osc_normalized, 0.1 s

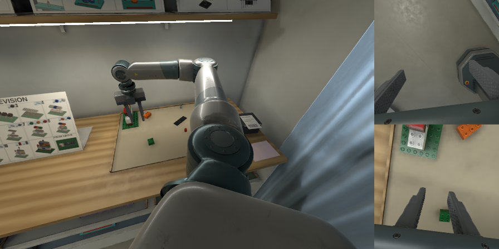R 503 -542 114, 1 -1 -100, -79 -62 0, 45. L 495 489 425, 0 0 -100, 0 -100 0, 128. Base. Head -72 41. Camera 79 -81 578, 22 -72 -66, -95 -30 0

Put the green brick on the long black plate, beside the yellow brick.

[-0.119, 0.068, -0.072, 0.005, 0.014, 0.016, 0.24, 0.000, 0.000, 0.000, 0.000, 0.000, 0.000, -1.00, 0.000, 0.000, 0.000, 0.000, 0.000]
